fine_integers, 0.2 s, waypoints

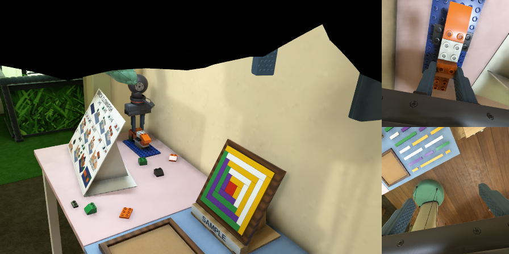R 600 -433 618, 0 0 -100, 0 -100 0, 110. L 720 735 87, 0 0 -100, -96 -27 0, 30. Base. Camera 423 -633 672, 35 86 -38, 93 -35 6
59958,-43294,61778,31413,1,-41,11000,72040,73516,8679,25005,-18934,3,3034,0,0,0

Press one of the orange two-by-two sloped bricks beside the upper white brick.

59897,-43329,61797,31424,0,-18,11000,72050,73357,8762,25008,-18929,7,0,1,6,8
